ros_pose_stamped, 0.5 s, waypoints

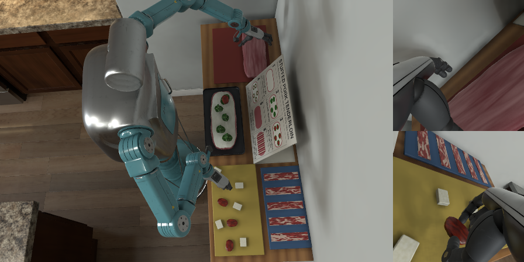R 300 -289 900, 0 0 -100, 71 -70 0, 16, tips 17 25 106, 18 67 108, 6 44 64. L 578 408 931, 0 0 -100, -99 10 0, 96, tips 15 32 111, 21 -125 112, 4 -125 113. Base. Camera 288 -636 2367, -4 39 -92, 99 -11 -9
right_pose: {position: {x: 0.3003, y: -0.2887, z: 0.9002}, orientation: {x: 0.922, y: 0.387, z: 0.000, w: 0.001}}
right_gripper: {position: 0.0156}
right_thumb: {thumb_x: 0.0171, thumb_y: 0.0252, thumb_z: 0.1064}
right_index: {index_x: 0.0175, index_y: 0.0673, index_z: 0.1078}
right_middle: {middle_x: 0.0063, middle_y: 0.0442, middle_z: 0.0640}
left_pose: {position: {x: 0.5783, y: 0.4080, z: 0.9307}, orientation: {x: 0.671, y: -0.742, z: -0.001, w: 0.001}}
left_gripper: {position: 0.0960}
left_thumb: {thumb_x: 0.0152, thumb_y: 0.0316, thumb_z: 0.1112}
left_index: {index_x: 0.0213, index_y: -0.1248, index_z: 0.1120}
left_middle: {middle_x: 0.0039, middle_y: -0.1248, middle_z: 0.1129}
base: {forward: 0.0000, left: 0.0000, turn_left: 0.000}

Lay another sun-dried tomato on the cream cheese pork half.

right_pose: {position: {x: 0.3017, y: -0.2767, z: 0.9082}, orientation: {x: 0.917, y: 0.399, z: -0.001, w: 0.001}}
right_gripper: {position: 0.0006}
right_thumb: {thumb_x: 0.0171, thumb_y: 0.0279, thumb_z: 0.1049}
right_index: {index_x: 0.0182, index_y: 0.0616, index_z: 0.1060}
right_middle: {middle_x: 0.0063, middle_y: 0.0449, middle_z: 0.0628}
left_pose: {position: {x: 0.5794, y: 0.4086, z: 0.9304}, orientation: {x: 0.671, y: -0.742, z: -0.001, w: 0.001}}
left_thumb: {thumb_x: 0.0145, thumb_y: 0.0324, thumb_z: 0.1105}
left_middle: {middle_x: 0.0040, middle_y: -0.1248, middle_z: 0.1129}
base: {forward: -0.0003, left: -0.0006, turn_left: 0.000}
